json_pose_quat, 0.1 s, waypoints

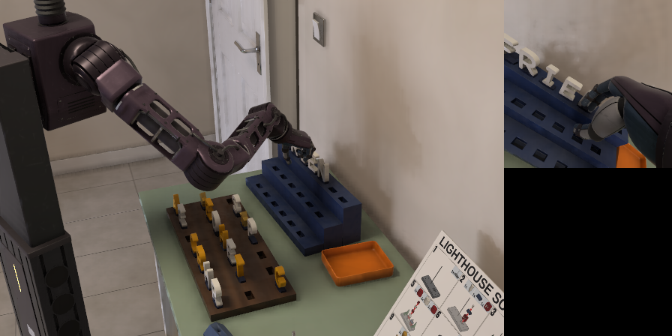R 542 -264 198, 12 16 -98, 95 -30 7, 30, tips 13 18 105, 20 61 105, 5 61 105, -8 34 55, -18 33 50. Base. Camera -541 -1447 1063, 54 69 -48, 77 -64 -4
{"arm": {"position": [0.542, -0.264, 0.198], "rotation": [0.030, -0.799, -0.593, -0.097], "gripper": 0.030, "thumb": [0.013, 0.018, 0.105], "index": [0.020, 0.061, 0.105], "middle": [0.005, 0.061, 0.105], "ring": [-0.008, 0.034, 0.055], "little": [-0.018, 0.033, 0.050]}, "base": [0.000, 0.000, 0.000]}

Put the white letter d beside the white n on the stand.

{"arm": {"position": [0.518, -0.253, 0.190], "rotation": [0.033, -0.793, -0.599, -0.105], "gripper": 0.031, "middle": [0.006, 0.061, 0.105], "ring": [-0.008, 0.033, 0.055], "little": [-0.018, 0.032, 0.050]}, "base": [-0.001, 0.000, 0.000]}
